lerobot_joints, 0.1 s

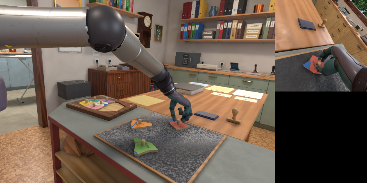R joints 52 87 64 58 -112 55 78, 682 -343 43, 0 0 -100, 57 -82 0, 20, tips 15 30 124, 23 65 125, 6 66 125, -10 40 66, -21 39 59. Torso joints 695. Camera -14 -565 330, 82 53 -24, 55 -83 5
{"j1.pos": 51.7, "j2.pos": 87.5, "j3.pos": 63.7, "j4.pos": 58.4, "j5.pos": -112.3, "j6.pos": 54.8, "j7.pos": 77.6, "grip.pos": 21, "thumb_x.pos": 15.3, "thumb_y.pos": 30.2, "thumb_z.pos": 124.0, "index_x.pos": 23.4, "index_y.pos": 65.2, "index_z.pos": 125.2, "middle_x.pos": 6.0, "middle_y.pos": 65.7, "middle_z.pos": 124.8, "ring_x.pos": -9.7, "ring_y.pos": 40.1, "ring_z.pos": 65.7, "little_x.pos": -21.5, "little_y.pos": 39.5, "little_z.pos": 59.1, "t1.pos": 695.2}

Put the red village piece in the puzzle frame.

{"j1.pos": 51.6, "j2.pos": 87.9, "j3.pos": 63.5, "j4.pos": 58.3, "j5.pos": -112.8, "j6.pos": 54.5, "j7.pos": 78.0, "grip.pos": 16, "thumb_x.pos": 15.3, "thumb_y.pos": 33.6, "thumb_z.pos": 123.3, "index_x.pos": 23.4, "index_y.pos": 64.6, "index_z.pos": 124.9, "middle_x.pos": 6.0, "middle_y.pos": 65.2, "middle_z.pos": 124.5, "ring_x.pos": -10.2, "ring_y.pos": 40.6, "ring_z.pos": 64.4, "little_x.pos": -21.5, "little_y.pos": 39.0, "little_z.pos": 58.1, "t1.pos": 695.4}
